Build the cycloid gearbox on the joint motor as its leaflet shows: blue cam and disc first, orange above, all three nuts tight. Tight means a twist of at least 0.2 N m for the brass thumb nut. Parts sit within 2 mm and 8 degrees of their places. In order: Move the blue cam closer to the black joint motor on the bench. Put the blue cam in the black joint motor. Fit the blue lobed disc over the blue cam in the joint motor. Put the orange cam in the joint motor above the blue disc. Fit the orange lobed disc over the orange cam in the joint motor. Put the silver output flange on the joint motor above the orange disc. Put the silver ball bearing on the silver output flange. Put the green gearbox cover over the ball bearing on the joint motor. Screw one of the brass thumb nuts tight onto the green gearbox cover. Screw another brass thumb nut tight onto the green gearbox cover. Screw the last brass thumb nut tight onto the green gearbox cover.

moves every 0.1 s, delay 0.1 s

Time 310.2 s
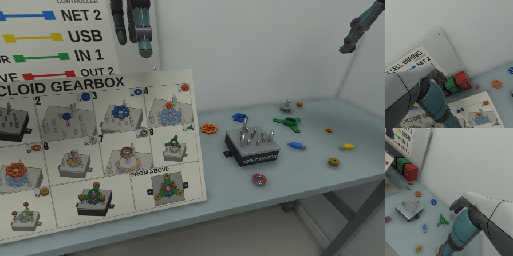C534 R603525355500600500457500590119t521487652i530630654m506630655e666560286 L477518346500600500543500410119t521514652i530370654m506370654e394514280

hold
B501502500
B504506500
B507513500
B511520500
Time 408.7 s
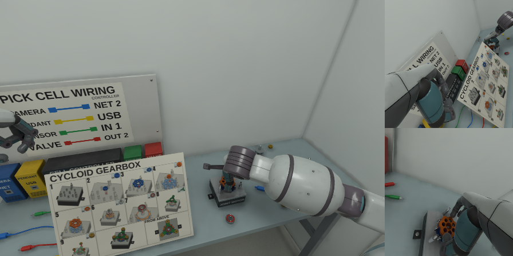C534 R540658382502600501521499598031t524523636i524593637m509556579e638612304 L391584339500600500459500409008t524462633i526421636m509446593e340541210

R500500500
hold
hold
hold
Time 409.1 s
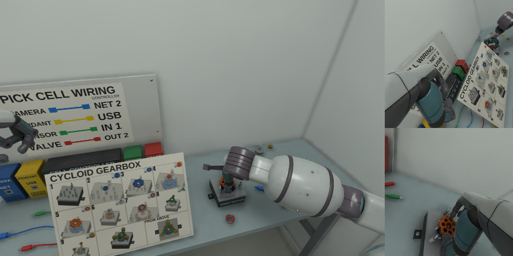C534 R540658382502600501521499598031t524523636i524593637m509556579e638612304 L391585339500600500459500409008t524462633i526421636m509446593e340541210

hold
hold
hold
hold
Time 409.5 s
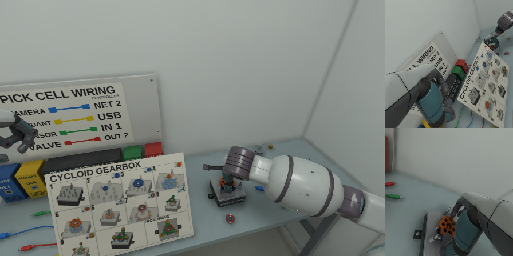C534 R540658382502600501521499598031t524523636i524593637m509556579e638612304 L391584339500600500459500409008t524462633i526421636m509446593e340541210

R499501500
R500502500
R500502500
R500503500
R500503501
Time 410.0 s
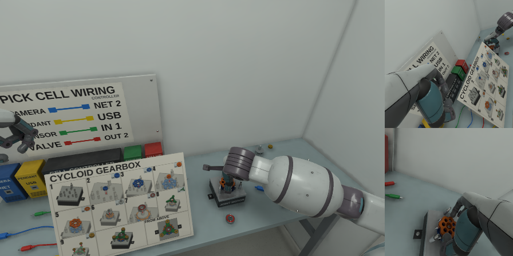C534 R540659382502600501521499598031t524523636i524593637m509556579e637612304 L391584339500600500459500409008t524462633i526421636m509446593e340541210

Rt501506498
hold
hold
Rt500503499i500497499
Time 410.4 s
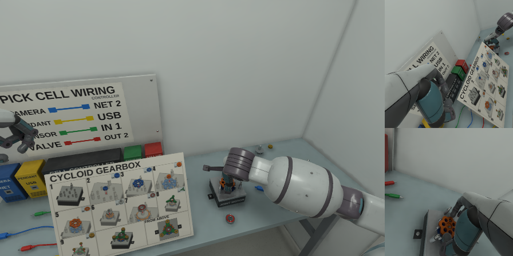C534 R540659382502600501521499598031t524523636i524593637m509556579e637612304 L391584339500600500459500409008t524462633i526421636m509446593e340541210

Rt499500500i500499500
Rt500499501i500500501
R500501500t499499502i500501502
Rt499499503i499502503
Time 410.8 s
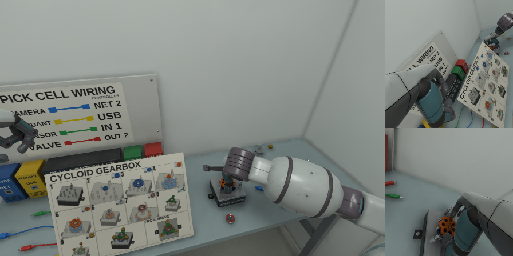C534 R540659382502600501521499598032t524522636i524593638m509556579e637612304 L391584339500600500459500409008t524462633i526421636m509446593e340541210

Rt499498505i499503505m500499502
Rt499496507i499503505
Rt498494506m500500502
R501504500501500499500t497495504
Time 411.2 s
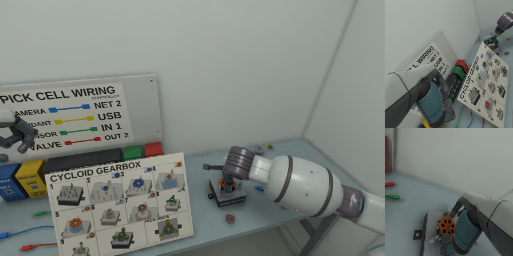C534 R540658383501600501521499598032t524524641i523597644m509555581e637612305 L391585339500600500459500409008t524462633i526421636m509446593e340541211

Rt496493503
R500506499t495493502
R500505498500500499500
R500498500t501498500m500499503
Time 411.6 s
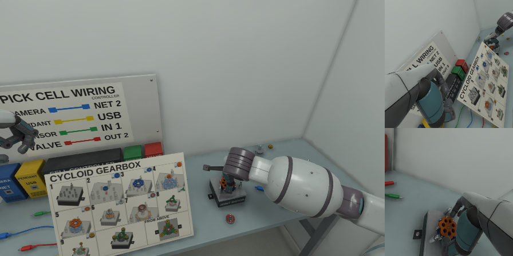C534 R540659382502600501521499598039t519517644i523597644m509555581e637612304 L391585339500600500459500409008t524462633i526421636m509446593e340541210

R500495500t503501499m500499504
R500494500m500499507
R499491499t502501499m500500507
R500486500m500500506
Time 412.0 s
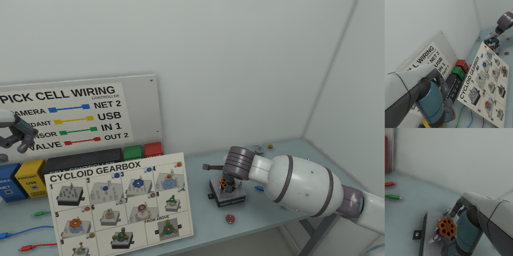C534 R540657382502600501521498598037t522518643i523597644m509554588e637612305 L391584339500600500459500409008t524462633i526421636m509446593e340541210

R500482500m500500504
R500482500
R500486500
R501491500m500500501
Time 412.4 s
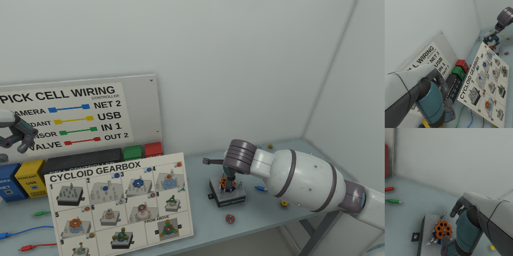C534 R540650382502600501521498598037t522518643i523597644m509554592e637610306 L391584339500600500459500409008t524462633i526421636m509446593e340541210

hold
hold
hold
R505496507500495499500t501503495i501497495
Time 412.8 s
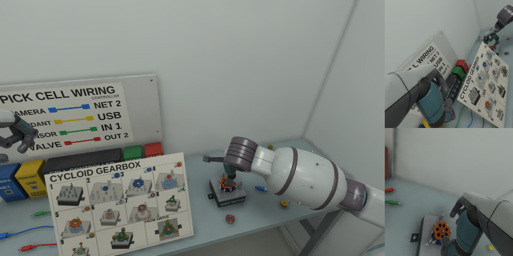C534 R540649382502600501521498598037t523518643i523597644m509554593e638610306 L391584339500600500459500409008t524462633i526421636m509446593e340541210

R512493516500489498500t502506491i502494491
R523494527500481496500t501509492i502492492
R530499535499474494500t501510495i502491496
R533501540500469494500t500499501i500501500e527448498
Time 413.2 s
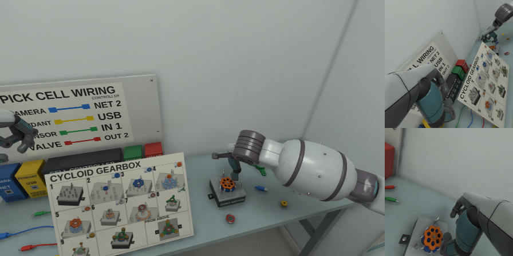C534 R548647392508600502497499600024t524527634i525589635m509554593e645598306 L391584339500600500459500409008t524462633i526421636m509446593e340541210

R533502541501468494500t500500499i500499499m500500498e523451498
R533503541502468494500t500496499i500497499m500501500
R533502542503469495500t500502499
R533501542503469496500t500505499i500496500
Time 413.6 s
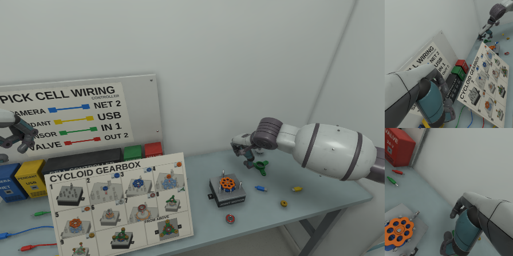C534 R561648409516598508454500589024t524526633i525585635m509555592e652582306 L391584339500600500459500409008t524462633i526421636m509446593e340541210

R534501540504470496500t500505500m500500501
R532502536504472496500t500504500e501486504
R530504533505475497500t500499500
R528504532505477498500t500500499i500498499m500500499
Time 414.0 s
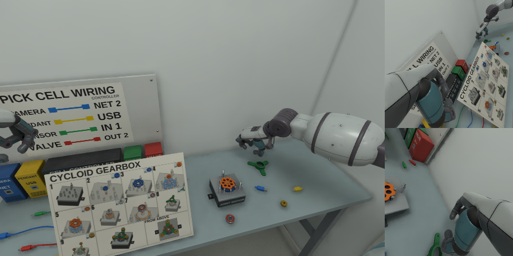C534 R574649424516597520423500564018t524531633i525584635m509555593e652577308 L391584339500600500459500409008t524462633i526421636m509446593e340541210

R527506530504477498500t500501500i500500501m499500500
R527504531505476497500t500501500i500499500
R527502532505475497500t500502500i500498500m500500498
R528504532506474497500t500499500i500499500m501500500
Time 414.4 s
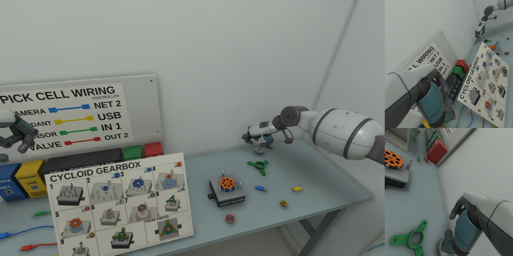C534 R585651437511595531406499535017t524532633i526583635m508555593e647584312 L391585339500600500459500409008t524462633i526421636m509446593e340541211

R527504531506474498500t500501500i500501500
R525507529505477498500m500500501
R521508524504480498500
R514509517504485498500
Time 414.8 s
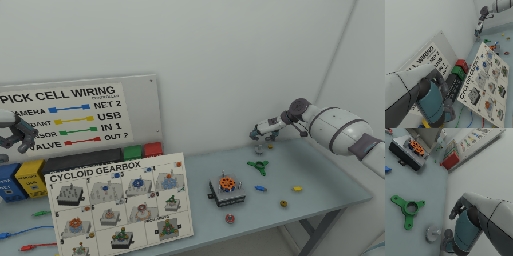C534 R594653449500592540400499502016t524533633i526584635m509555593e634593322 L391585339500600500459500409008t524462633i526421636m509446593e340541210

R508509510503489499500
R504509504502493499500
R502506501501496499500
hold
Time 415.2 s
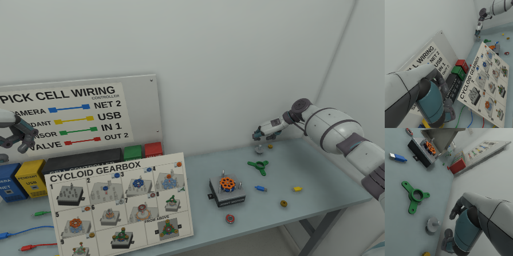C534 R596656452495590542401499490016t524533633i526584635m509555593e629596326 L391585339500600500459500409008t524462633i526421636m509446593e340541210

hold
hold
R497508499500502499500
R494515498500504499500
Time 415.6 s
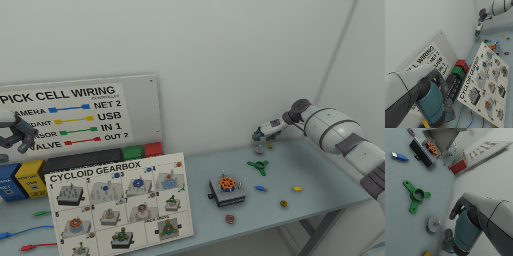C534 R596657452496591542400500491016t524533633i526584635m509555593e629596326 L391585339500600500459500409008t524462633i526421636m509446593e340541210

R493521498500505500500
R495520499500505500500
R497517499
R498513499
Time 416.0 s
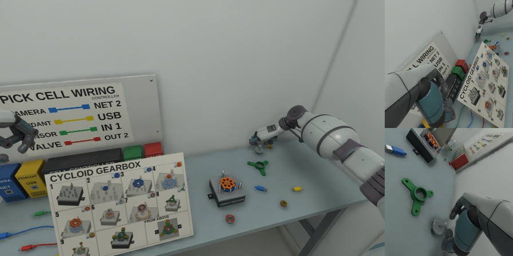C534 R594665451499591542400500497016t524533633i526584635m509555593e628599324 L391585339500600500459500409008t524462633i526421636m509446593e340541210

R499509499
R500507500
R501505501
R501503501
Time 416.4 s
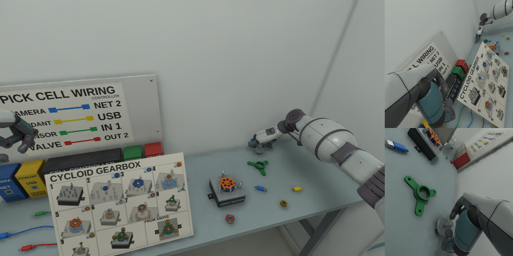C534 R594668451499591542400500497016t524533633i526584635m509555593e627601324 L391585339500600500459500409008t524462633i526421636m509446593e340541211

hold
R500500500
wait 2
Rt500503500i500497500
Rt500505500i501495500
hold
Ri501495500
